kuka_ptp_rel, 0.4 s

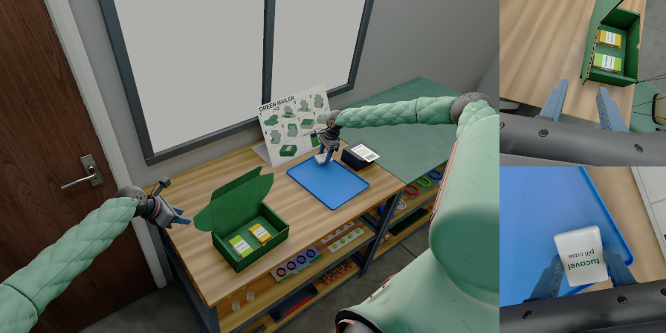R joints 92 60 -119 81 101 -59 -55, 823 -555 43, 3 10 -99, 95 -31 0, 54. L joints 94 60 -106 112 118 -47 -50, 720 203 220, 3 -65 -76, -100 -7 2, 40. Torso joints 758. Base. Camera 50 389 1022, 62 -41 -66, -56 -83 0

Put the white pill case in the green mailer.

R: PTP_REL {A1 3.43, A2 1.38, A3 0.61, A4 4.40, A5 -1.42, A6 -2.86, A7 5.72}
R: GRIP(43.8)
L: PTP_REL {A1 -0.12, A2 -0.13, A3 0.00, A4 -0.20, A5 0.06, A6 0.00, A7 -0.10}
